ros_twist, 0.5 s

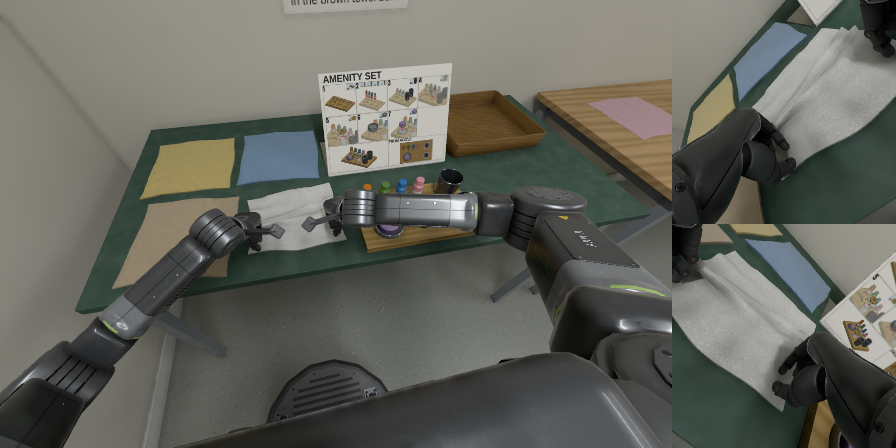R 482 -99 17, 0 0 -100, 99 16 0, 3, tips 15 34 124, 16 61 125, 6 44 75, -10 40 66, -21 39 59. L 479 108 18, 0 1 -100, -99 16 0, 4, tips 15 -33 124, 15 -61 126, 6 -44 74, -10 -40 66, -21 -39 60. Base. Head -12 52. Camera 73 -16 595, 59 -13 -80, -21 -98 0

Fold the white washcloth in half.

right_twist: {linear: {x: -0.050, y: -0.001, z: -0.001}, angular: {x: 0.00, y: 0.00, z: 0.00}}
right_gripper: {position: 0.005}
right_thumb: {thumb_x: 0.001, thumb_y: -0.004, thumb_z: -0.002}
right_index: {index_x: 0.000, index_y: 0.000, index_z: 0.000}
right_middle: {middle_x: 0.000, middle_y: 0.000, middle_z: 0.000}
right_ring: {ring_x: 0.000, ring_y: 0.000, ring_z: 0.000}
right_little: {little_x: 0.000, little_y: 0.000, little_z: 0.000}
left_twist: {linear: {x: -0.049, y: -0.001, z: -0.004}, angular: {x: 0.00, y: 0.00, z: 0.00}}
left_gripper: {position: 0.004}
left_thumb: {thumb_x: -0.002, thumb_y: 0.000, thumb_z: 0.002}
left_index: {index_x: -0.001, index_y: 0.002, index_z: 0.000}
left_middle: {middle_x: 0.000, middle_y: 0.000, middle_z: 0.000}
left_ring: {ring_x: 0.000, ring_y: 0.000, ring_z: 0.000}
left_little: {little_x: 0.000, little_y: 0.000, little_z: 0.000}
cmd_vel: {linear: {x: 0.000, y: 0.000}, angular: {z: 0.000}}
head: {pan: 0.00, tilt: 0.00}
